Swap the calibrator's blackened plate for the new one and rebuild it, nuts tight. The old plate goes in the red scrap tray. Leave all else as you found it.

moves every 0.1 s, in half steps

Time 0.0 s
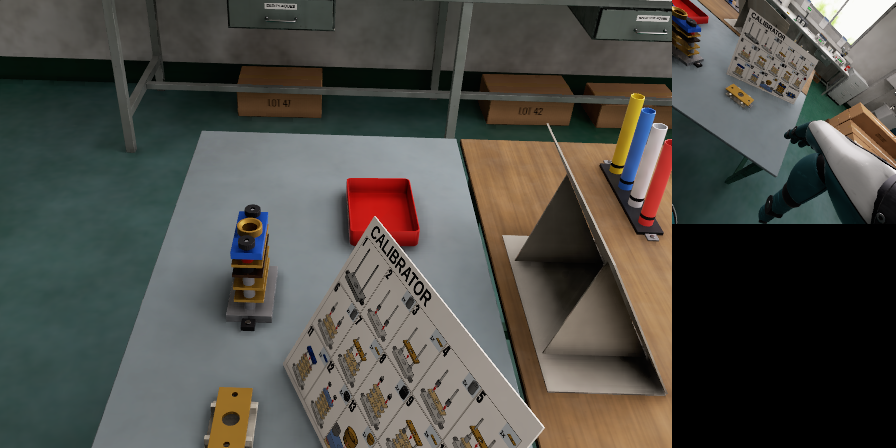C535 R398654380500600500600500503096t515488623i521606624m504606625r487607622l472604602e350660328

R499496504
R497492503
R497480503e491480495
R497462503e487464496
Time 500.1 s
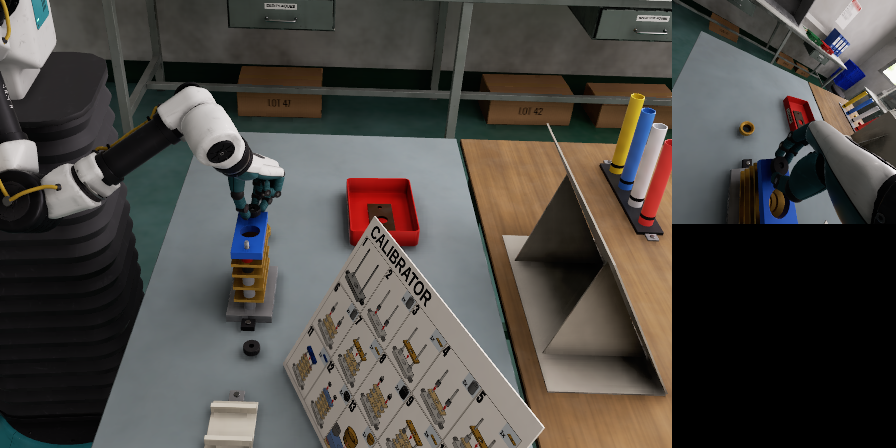C535 R469680515500600501557500583019t515529624i524563626m506563625r490542557l478541551e384659486

R498496501500542500500
R498496501497542499500
R499496503497542499500
R499496503500540500500
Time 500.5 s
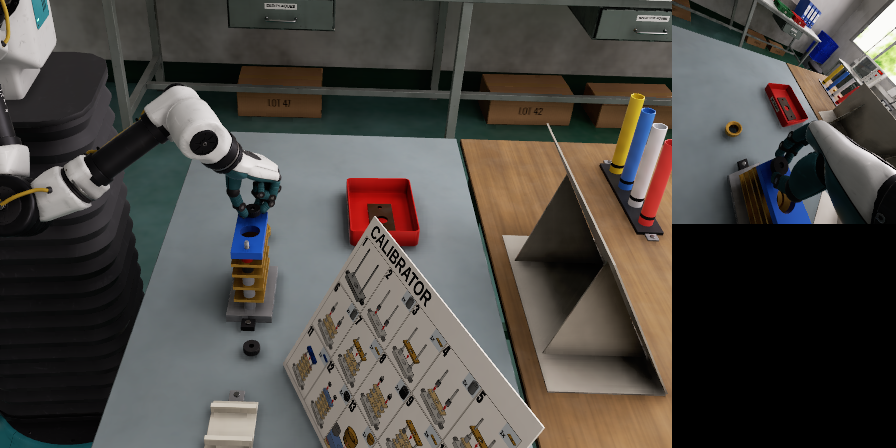C535 R469680515500600500578500563019t515529624i524563626m506563625r490543556l478541551e379662487

R498496501500542500500
R498496501500542500500
R499496503498542501500
R499496503498542501500
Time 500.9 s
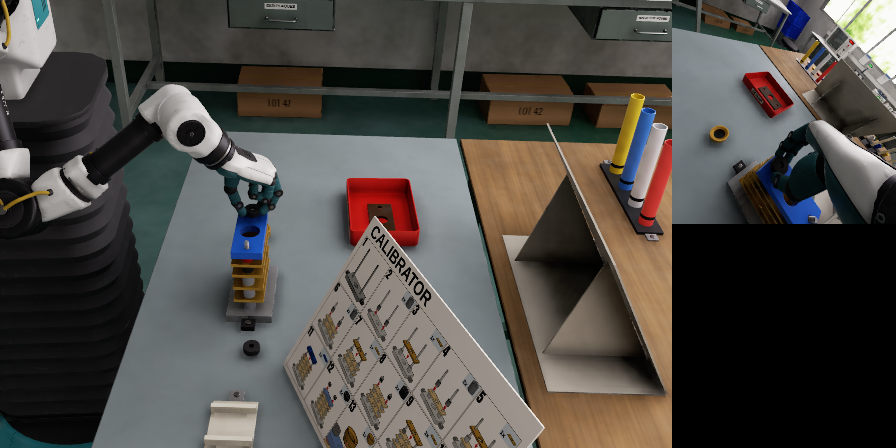C535 R469680515500600501592500539019t515529624i524563626m506563625r490543556l478541551e377667494

R499496503498540501500
R499498503499542498500
R499498503499542498500
R496496502498542501500
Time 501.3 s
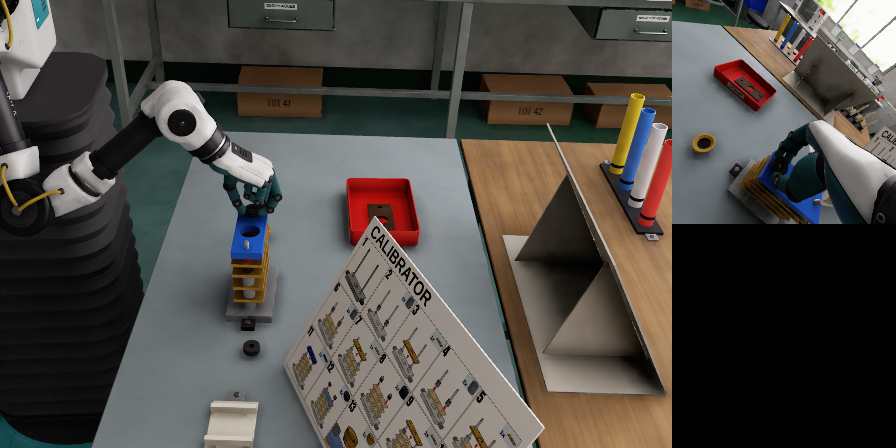C535 R469680515501600501599499512019t515529624i524563626m506562625r490543556l478541551e377673505

R498496501498542501500
R498498501498542501500
R496496502500540500500
R499496503500540500500
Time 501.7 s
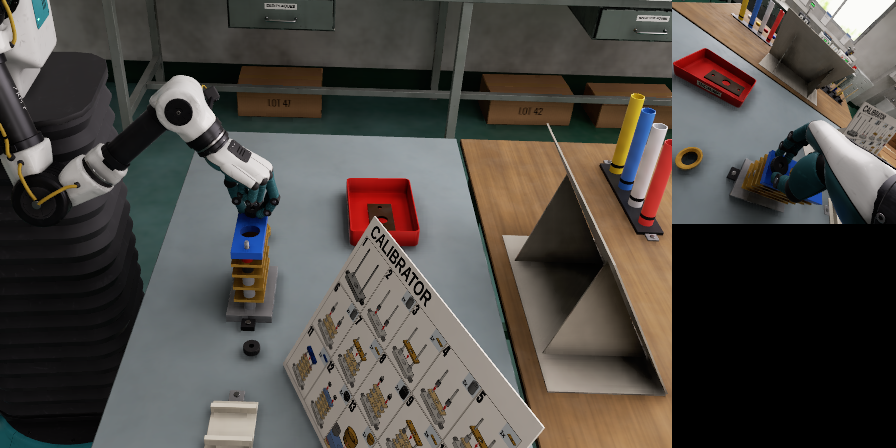C535 R469680515500600501599500484019t516529624i524563626m506563625r490543556l478541551e379676518

R499498503498542501500
R499496503498542501500
R499496503498542501500
R499498503500542500500
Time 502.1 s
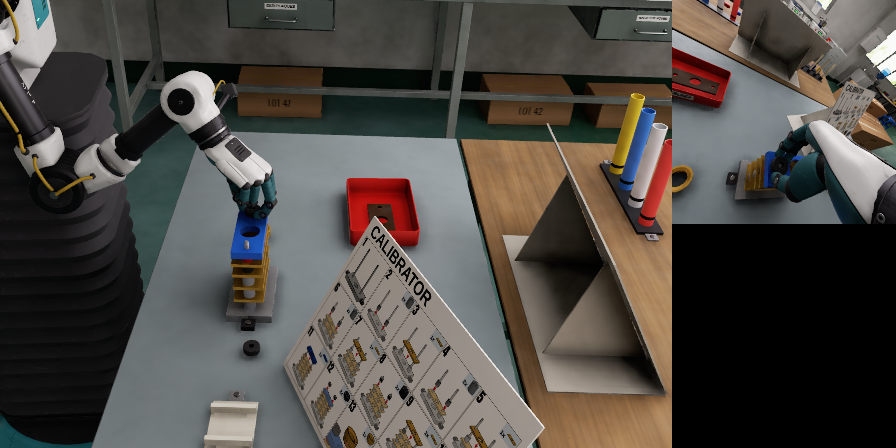C535 R469680515500600500590500457019t516529624i524563626m506562625r490543556l478541551e382677530

R499498503500542500500
R499498503500542500500
R499496503498542501500
R499496503498542501500
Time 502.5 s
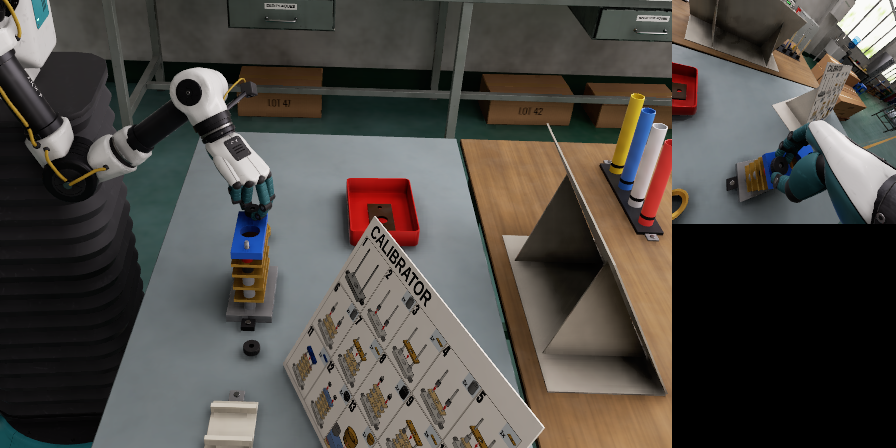C535 R469680515500600500574500433019t516529624i524563626m506562625r490543556l478541551e385676539

R499496503500542500500
R499498503500540500500
R499496503500540500500
R499496503500542500500
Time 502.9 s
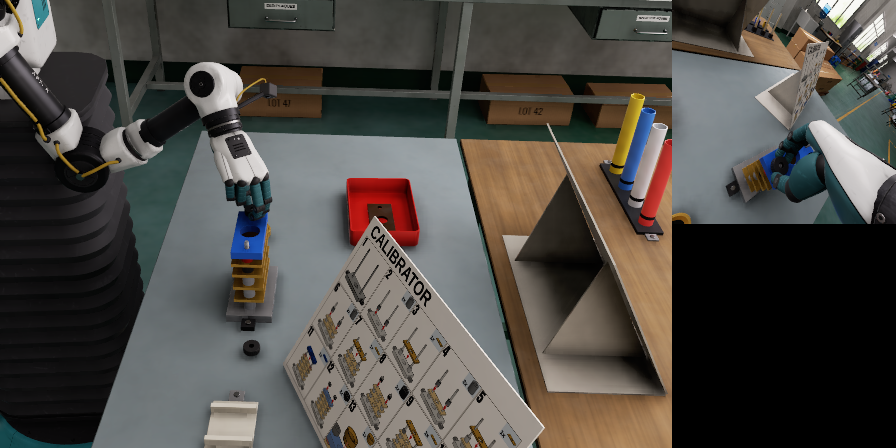C535 R469680515500600500553500415019t515529624i524563626m506563625r490543556l478541551e388674544

R499496503500542500500t502526490
R499496503500542500500
R499498503500540500500
R498498501500536500500
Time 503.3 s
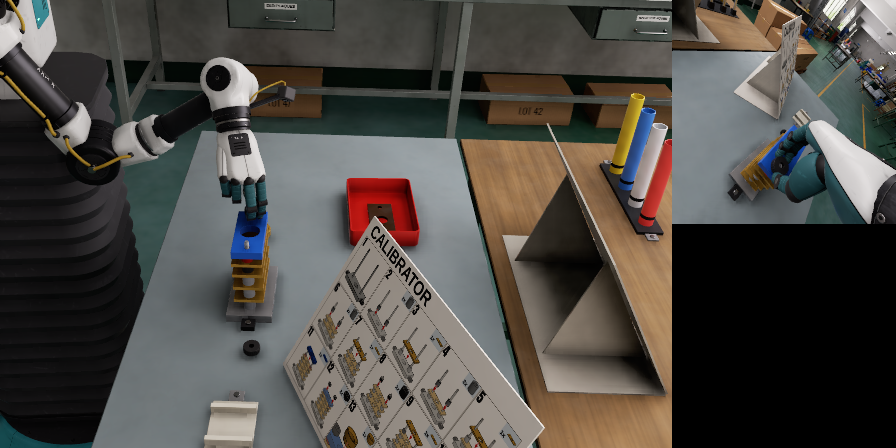C535 R469680515501600500527500404019t514529624i524563625m506563625r490543556l478541551e393671546

R498496501500530500500
R499496503500520500500
R499496503500512500500
hold
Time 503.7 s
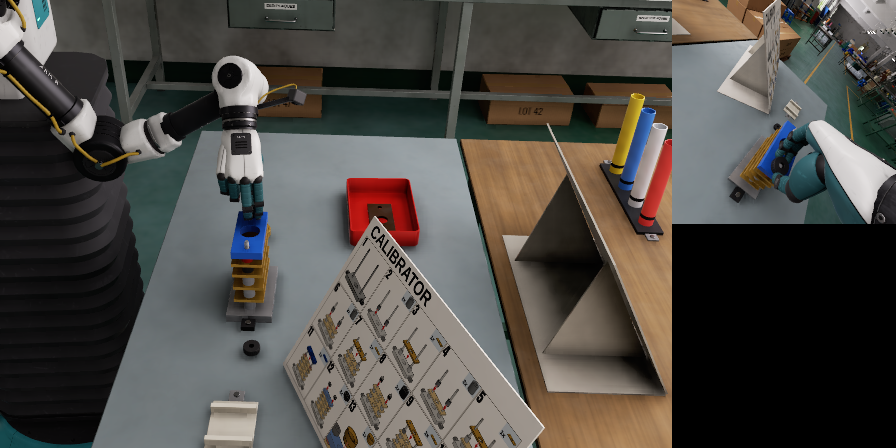C535 R469680515501600500512500401019t514529624i524563625m506563625r490543556l478541551e396670547

hold
R499496503500492500500t503520493i498489496m500491496
R499498503500482500500t501507498i500496499m500497499
R498498501500466500500t500499500i500501500m500501500
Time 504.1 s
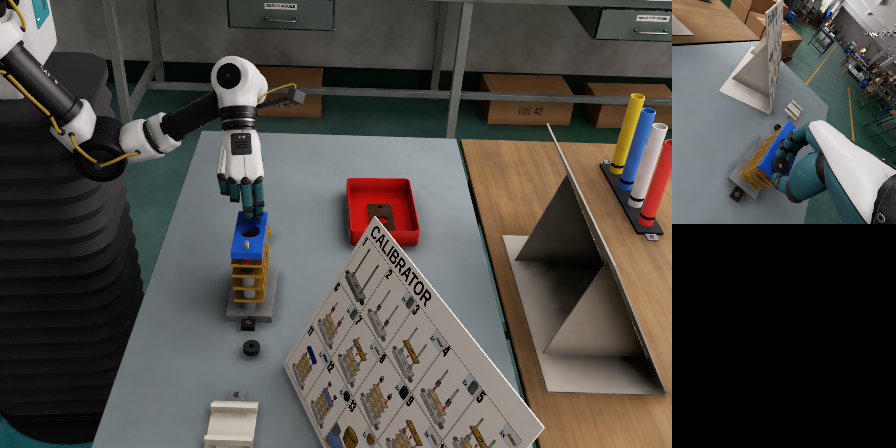C535 R469680515501600500516500401020t514528624i524563625m506563625r490543556l478541551e395670547

R498496501500452500500t500497500i500503500m500503500
R498496501500438500500t500495500i499505500m500505500
R496496502500432500500t500490500i500512500m500512500r500500503l500499502
R496496502500428500500t500492500i500510500m500510500r500499504l500498505
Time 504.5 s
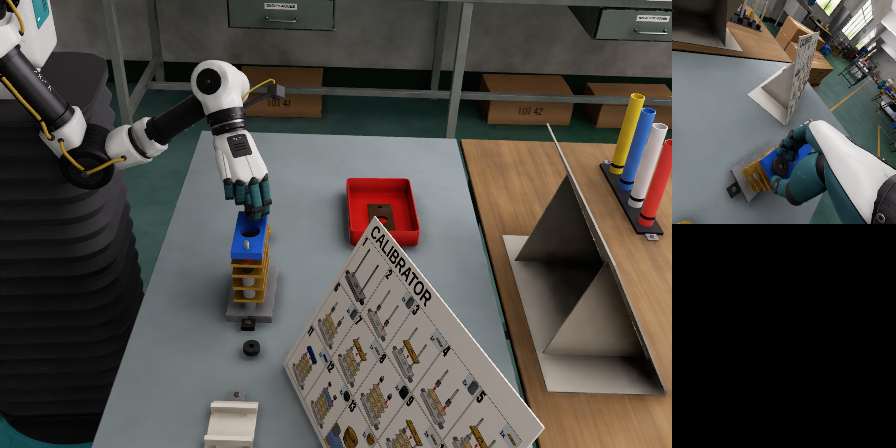C535 R469680515500600500552500414032t514522624i524569626m506569625r490543557l478541552e389674544

R496496502500426500500t501496500i500506500m500506500r500498507l500499504
R498496501499426498500
R498496501499426498500r500500503l500500502
R498496501500428500500r500500502
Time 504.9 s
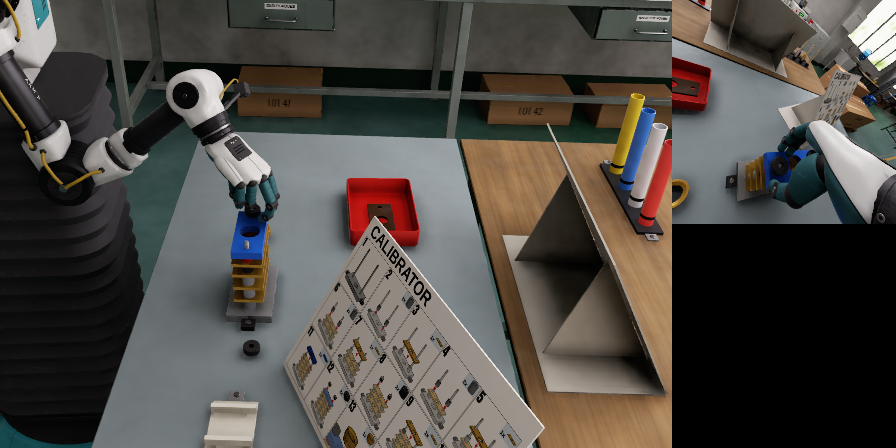C535 R469680515500600500586500450042t515518624i524575626m506576625r490541563l478540556e383677533

R499496503500426500500r500500502
R499498503502426499500l501500502
R499498503502428499500r500500501
R498498501501428502500r500499501
